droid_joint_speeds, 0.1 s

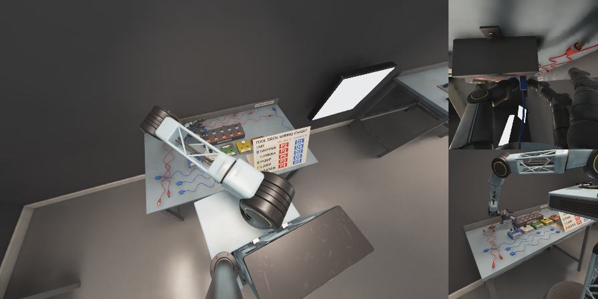R joints -32 82 -22 69 -32 65 56, 780 19 931, -4 -86 -51, 99 -11 11, 14, tips 0 -20 175, 30 96 176, 0 18 178, -30 96 175. Torso joints 756. Camera 4 176 1893, 49 -21 -85, -40 -92 0

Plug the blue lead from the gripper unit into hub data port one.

[0.00, 0.00, 0.00, 0.00, 0.00, 0.00, 0.00, 0.75, 0.000, -0.013, 0.007, 0.000, 0.015, -0.017, 0.000, 0.000, 0.000, 0.000, 0.025, -0.017, 0.000]
